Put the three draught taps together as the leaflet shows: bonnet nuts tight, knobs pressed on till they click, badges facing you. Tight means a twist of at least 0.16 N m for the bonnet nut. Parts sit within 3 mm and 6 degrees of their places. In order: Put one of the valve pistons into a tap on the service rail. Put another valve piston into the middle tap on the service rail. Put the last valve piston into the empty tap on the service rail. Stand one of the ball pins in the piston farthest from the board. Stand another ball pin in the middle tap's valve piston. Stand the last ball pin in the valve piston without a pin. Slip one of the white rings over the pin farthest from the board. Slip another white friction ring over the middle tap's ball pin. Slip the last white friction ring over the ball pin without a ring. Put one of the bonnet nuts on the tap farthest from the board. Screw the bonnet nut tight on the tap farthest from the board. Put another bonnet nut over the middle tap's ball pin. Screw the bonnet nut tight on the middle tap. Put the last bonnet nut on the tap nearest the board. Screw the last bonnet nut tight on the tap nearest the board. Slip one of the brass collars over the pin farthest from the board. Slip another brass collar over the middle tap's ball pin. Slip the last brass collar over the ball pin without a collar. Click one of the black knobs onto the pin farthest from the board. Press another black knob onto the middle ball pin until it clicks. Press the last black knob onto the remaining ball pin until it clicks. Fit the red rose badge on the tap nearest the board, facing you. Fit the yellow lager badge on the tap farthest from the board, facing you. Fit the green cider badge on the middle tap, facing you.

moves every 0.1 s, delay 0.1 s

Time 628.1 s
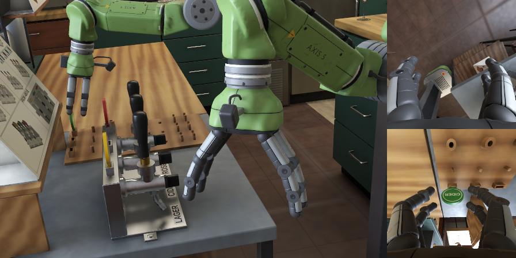C522 R414600557476597496517500401064t519460647i518540646m482539646r482460646e506540551 L512581391492598482408500539126t518574647i518426647m482426647r482574647e576555437

R501499500
hold
hold
hold
hold
R502498498
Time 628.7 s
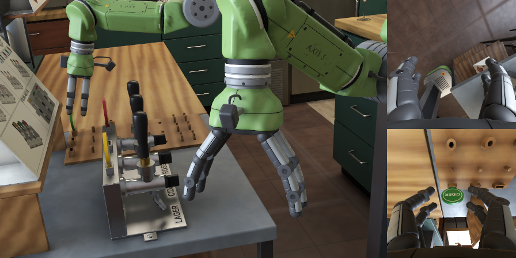C522 R414600557477597496517500401064t519460647i518540646m482539646r482460646e506538551 L512581391492598482408500539126t518574647i518426647m482426647r482574647e576555437

hold
hold
R501509499e497506500
R500518498
R500520498
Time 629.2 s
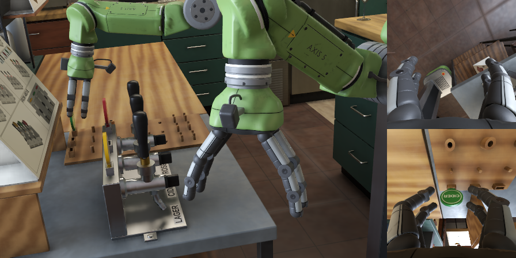C522 R414604556477597496517500401064t519460647i518540646m482539646r482460646e506540550 L513581391492598482408500539126t518574647i518426647m482426647r482574647e576556437

R500515500
R502509500
hold
hold
Rt500503500i500497500m500497500r500503500
